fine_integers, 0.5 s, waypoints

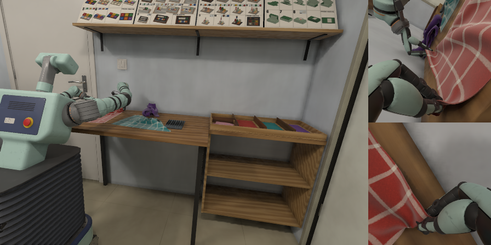R 771 -119 827, -17 -5 -98, 95 26 -18, 0, tips 13 38 105, 19 42 106, 5 37 104. L 765 139 828, 27 -36 -89, -1 93 -37, 0, tips 12 -33 105, 17 -39 104, 4 -39 106. Base. Camera -648 -837 1158, 95 13 -27, 15 -99 6
77117,-11855,82676,-18359,-24086,2240,0,1278,3819,10493,1926,4208,10555,526,3719,10425,76467,13920,82794,-833,28177,-5435,0,1181,-3332,10540,1724,-3876,10434,408,-3920,10586,0,0,0

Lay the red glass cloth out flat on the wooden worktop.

77017,-11861,82845,-18365,-24083,2264,0,1512,6072,9483,1530,2570,9785,434,3271,10189,76295,13896,82996,-825,28171,-5436,15,1541,-5770,9489,1598,-2558,9796,420,-3055,10071,882,97,16
